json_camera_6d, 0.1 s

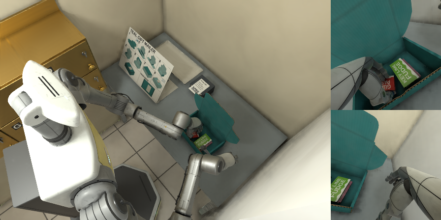R 283 260 1210, -5 37 93, 94 -29 17, 103, tips 9 -9 133, 25 110 135, 7 111 135, -11 111 131. L 164 137 1386, -7 60 80, -83 41 -38, 40, tips 14 -24 134, 25 -79 135, 6 -80 135, -11 -81 132. Base. Camera 2146, -2 -46 -89
{"right": {"position": [0.283, 0.260, 1.210], "rotation": [-0.333, -0.882, 0.335, 0.942, -0.291, 0.170], "gripper": 0.103, "thumb": [0.009, -0.009, 0.133], "index": [0.025, 0.110, 0.135], "middle": [0.007, 0.111, 0.135], "ring": [-0.011, 0.111, 0.131]}, "left": {"position": [0.164, 0.137, 1.386], "rotation": [0.559, 0.685, -0.467, -0.826, 0.413, -0.384], "gripper": 0.040, "thumb": [0.014, -0.024, 0.134], "index": [0.025, -0.079, 0.135], "middle": [0.006, -0.080, 0.135], "ring": [-0.011, -0.081, 0.132]}, "base": [0.000, 0.000, 0.000]}

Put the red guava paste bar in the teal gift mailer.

{"right": {"position": [0.324, 0.232, 1.222], "rotation": [-0.303, -0.912, 0.276, 0.949, -0.260, 0.181], "gripper": 0.103, "thumb": [0.009, -0.009, 0.133], "index": [0.025, 0.111, 0.135], "middle": [0.006, 0.112, 0.135], "ring": [-0.011, 0.111, 0.131]}, "left": {"position": [0.164, 0.137, 1.386], "rotation": [0.557, 0.687, -0.466, -0.828, 0.410, -0.383], "gripper": 0.042, "thumb": [0.014, -0.022, 0.133], "index": [0.024, -0.080, 0.135], "middle": [0.006, -0.080, 0.135], "ring": [-0.011, -0.081, 0.132]}, "base": [0.000, 0.000, 0.000]}
